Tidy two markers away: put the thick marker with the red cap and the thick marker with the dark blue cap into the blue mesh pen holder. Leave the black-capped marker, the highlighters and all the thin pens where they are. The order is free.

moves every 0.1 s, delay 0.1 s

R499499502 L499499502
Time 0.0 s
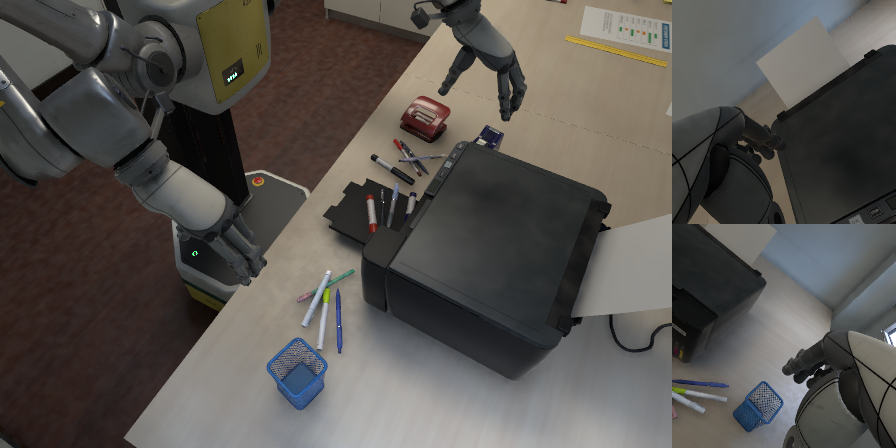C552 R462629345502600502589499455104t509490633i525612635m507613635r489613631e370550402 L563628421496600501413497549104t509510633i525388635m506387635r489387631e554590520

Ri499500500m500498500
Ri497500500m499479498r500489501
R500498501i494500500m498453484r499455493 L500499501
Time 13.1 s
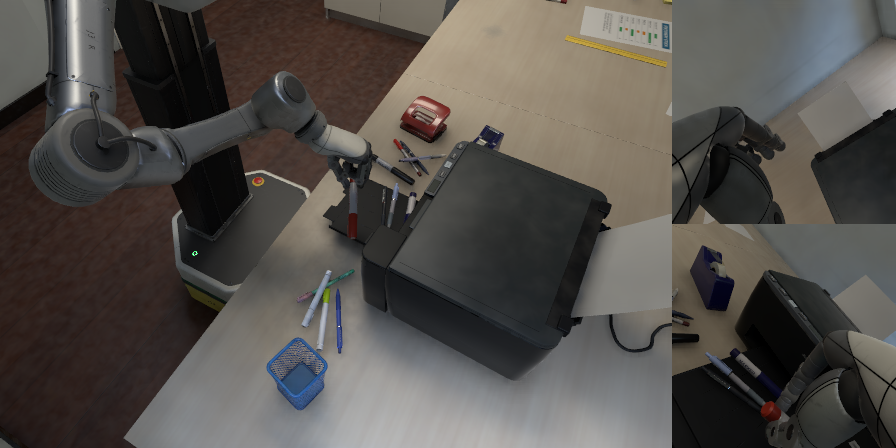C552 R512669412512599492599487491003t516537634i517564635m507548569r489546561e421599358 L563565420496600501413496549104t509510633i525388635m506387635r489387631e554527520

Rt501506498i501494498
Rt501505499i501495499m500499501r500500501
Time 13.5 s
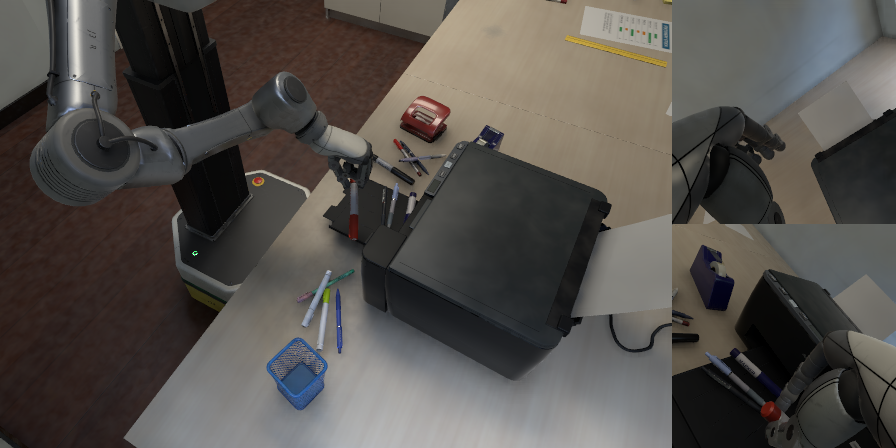C552 R512669412512599492599488491004t516536634i517564636m507548569r489546561e421600358 L563566421496600501413496549104t509510633i525388635m506387635r489387631e554527520

Ri500494498r500499502
hold
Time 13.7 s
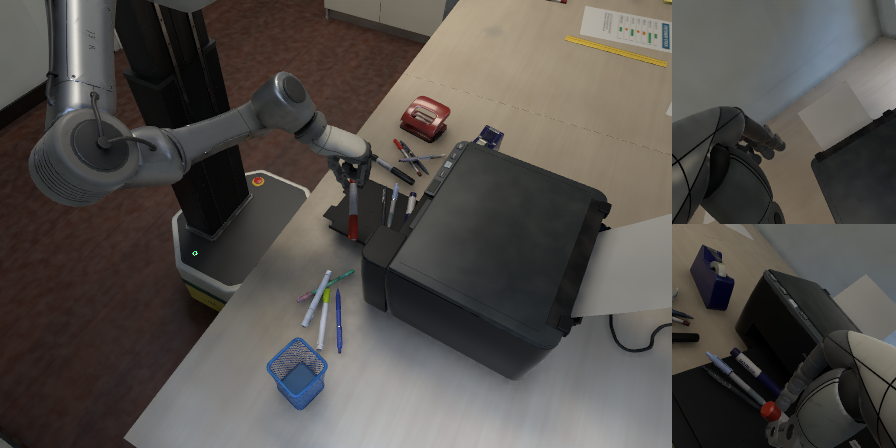C552 R511669412512599492599488491004t516536634i517564636m507548571r489545563e420600358 L563565420496600501413496549104t509510633i525388635m506387635r489387631e554527520

hold
R493490489505504497500
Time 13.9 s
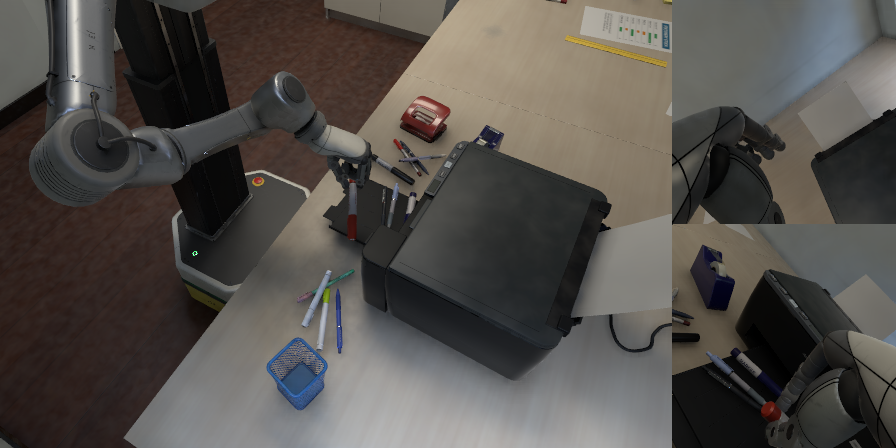C552 R512669412512599492599488491004t516536634i517564636m507548571r489545564e421600358 L563565420496600501413496549104t509510633i525388635m506387635r489387631e554527520

R487481476509509494500e466482491
R483477470511511492500t501507498i501493498e458477491
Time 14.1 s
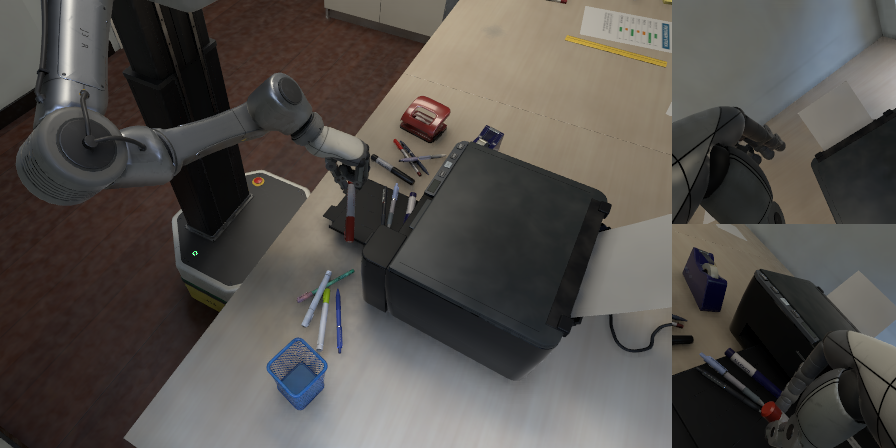C552 R509665407515599498597484483004t516536634i517564636m507548571r489545564e413596356 L563566421496600501413496549104t509510633i525388635m506387635r489387631e554527520

R482478468511511491500t501506498i501494498e453477493
R482479465512512491500t501507498i501493498e453478497
